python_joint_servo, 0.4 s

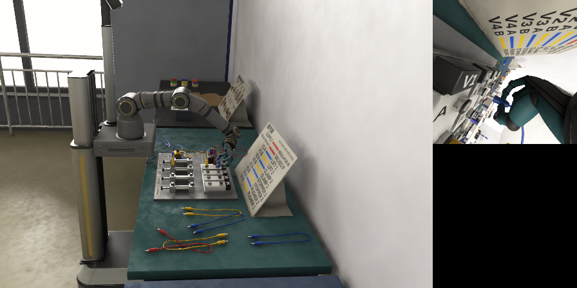R joints 13 70 10 61 101 -93 -122, 480 -248 98, -79 -49 -38, 51 -86 3, 2, tips 16 28 90, 19 46 92, 5 38 52. Torso joints 593. Base. Camera 295 -1745 832, 11 92 -39, 99 -9 6
arm.servo_j([0.234, 1.225, 0.181, 1.064, 1.766, -1.616, -2.121])
arm.gripper.move(0.002)
arm.move_thumb(0.016, 0.028, 0.090)
arm.move_index(0.019, 0.046, 0.092)
arm.move_middle(0.005, 0.038, 0.052)
torso.move(0.593)
base.move(0.000, 0.000, 0.000)

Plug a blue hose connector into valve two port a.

arm.servo_j([0.217, 1.235, 0.158, 1.087, 1.741, -1.620, -2.020])
arm.gripper.move(0.000)
arm.move_thumb(0.018, 0.037, 0.086)
arm.move_index(0.017, 0.038, 0.086)
